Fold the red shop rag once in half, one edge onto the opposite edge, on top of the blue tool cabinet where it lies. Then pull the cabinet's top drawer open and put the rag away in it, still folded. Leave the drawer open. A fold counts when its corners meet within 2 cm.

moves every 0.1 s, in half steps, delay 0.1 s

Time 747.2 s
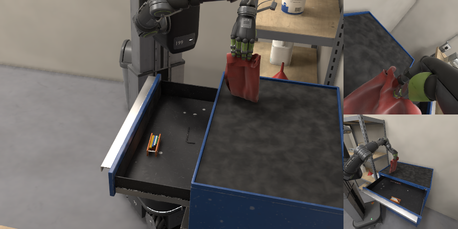C536 R568697615500600500482500402000t517547612i524562612m507559616r489554611l472577598e495668653

R432438469500508500500e457472517
R426448471500508502500l501500500e451478513
R420466472l500499500e441488506
R416482474l500499500e432500497
R414496474
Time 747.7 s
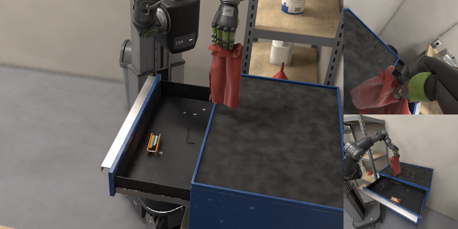C536 R549687608500600500477500403000t517547612i524562612m507559616r489554611l472578598e482664655

R413502476l500502500
R415506478l500503499
R417508480
R423520481e432528493
R433536481l500504499e435540487
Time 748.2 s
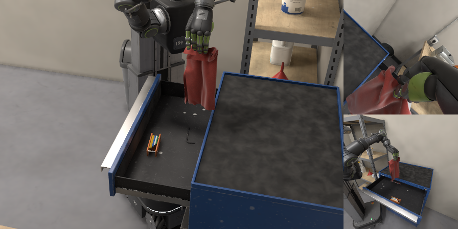C536 R528689602500600500477500403000t517547612i524562612m507559616r489554611l472580597e464668654

R453554487l500506499e447544484
R472568492
R488576497
R494578500
R496568502
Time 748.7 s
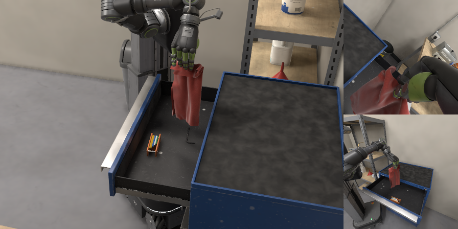C536 R521705599499600500477500403000t517547612i524562612m507559616r489554611l472586596e454676651

R496556502l500499500
R498534502
R500516502
Rl500503499
Rl500504499
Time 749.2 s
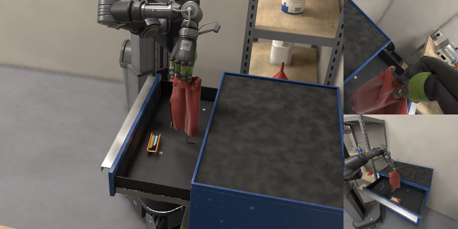C536 R520714599499600500477500403000t517547612i524562612m507559616r489554611l472585596e452679651

Rl500504499
hold
hold
R504498500l500499500
hold
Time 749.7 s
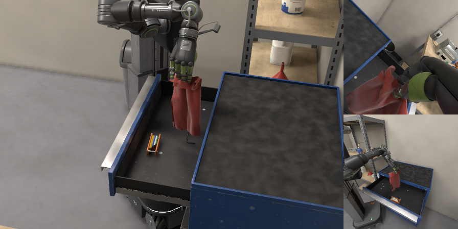C536 R520713599499600500477500403000t517547612i524562612m507559616r489554611l472589595e452679651

Rl500501500
Rl500503499
Rl500504499
Rl500501500
hold
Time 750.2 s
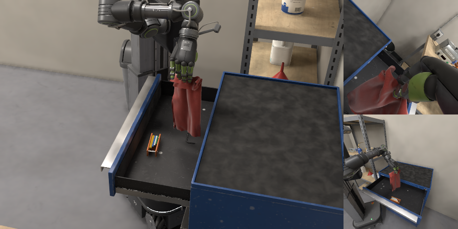C536 R520713599499600500477500403000t517547612i524562612m507559616r489554611l472591594e452679651

hold
hold
hold
hold
hold
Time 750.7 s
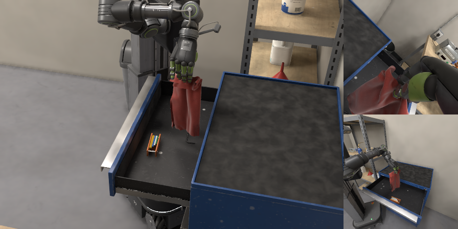C536 R521713599499600500477500403000t517547613i524562612m507559616r489554611l472591594e452679651

hold
hold
hold
hold
hold
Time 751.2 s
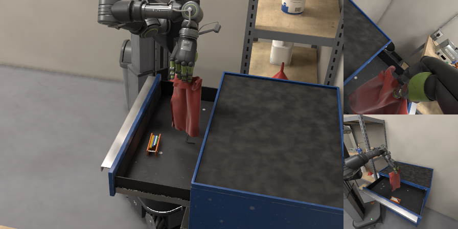C536 R521713599499600500477500403000t517547613i524562612m507559616r489554611l472591594e452679651

hold
hold
hold
hold
hold
hold
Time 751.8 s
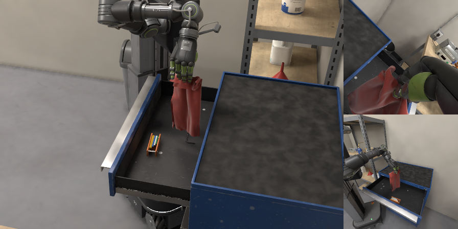C536 R521713599499600500477500403000t517547613i524562612m507559616r489554611l472591594e452679651

hold
hold
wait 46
R499514490
R494530477
R490544467e493524487
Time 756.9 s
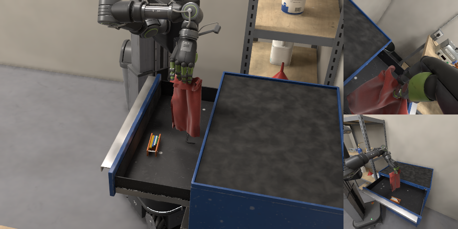C536 R520716597499600500477500403000t517547613i524562612m507559616r489554611l472591594e452680650

R490546465
R491546461
R489546459
R487544453
R487546449
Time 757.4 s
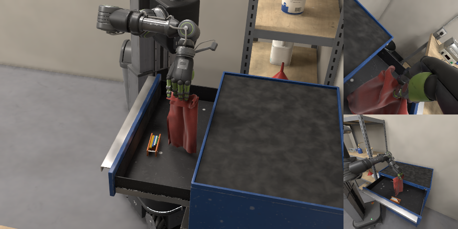C536 R517728587499600501477500403000t517547613i524562612m507559616r489554611l472591594e452684647

R488544445
R488546445
R488546445
R488548445
R488548445
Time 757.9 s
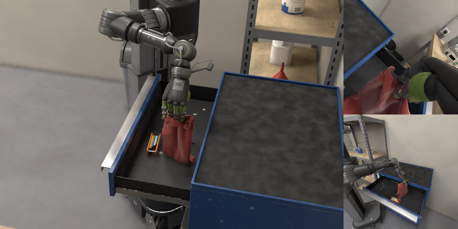C536 R514739573499600501477501403000t517547613i524562612m507559616r489554611l472591594e455687644

R488550445
R486552445e521524481
R488552443
R488552443
R490552445
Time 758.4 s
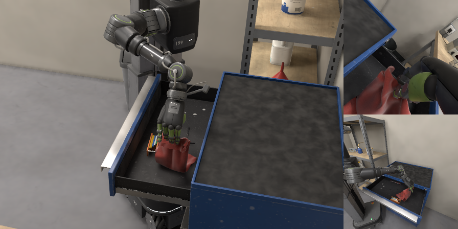C536 R510752558499600501477501403000t517547613i524562612m507559616r489554611l472591594e462692640

R489550449
R489546453
R489544455
R491542457
R491542459
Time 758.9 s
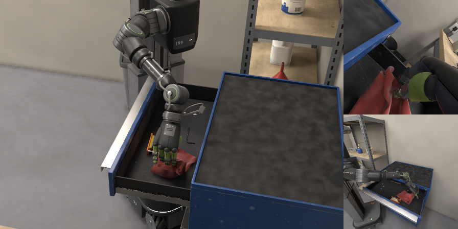C536 R507765546499600501477501403000t517547613i524562612m507559616r489554611l472591594e471699636

R495542464
R498540478
R501534492
R502530504
R501526508
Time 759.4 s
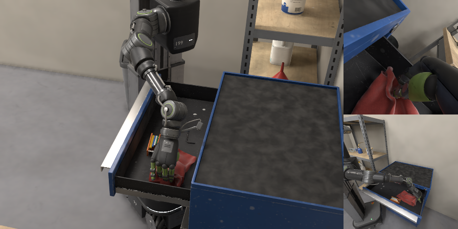C536 R506774541499600500477500403000t517547613i524562612m507559616r489554611l472591594e477706634

R501518508
hold
R502500504
hold
hold
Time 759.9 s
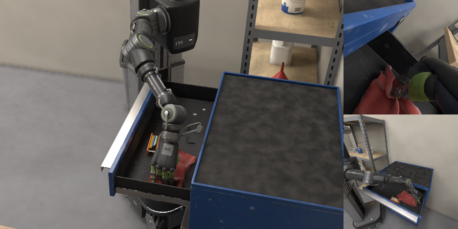C536 R507777542499600500477500403000t517547613i524562612m507559616r489554611l472591594e477707634

R500496502
R502498504
R501504508
R503508512
R503510514
R503508514
R501510514e490502501
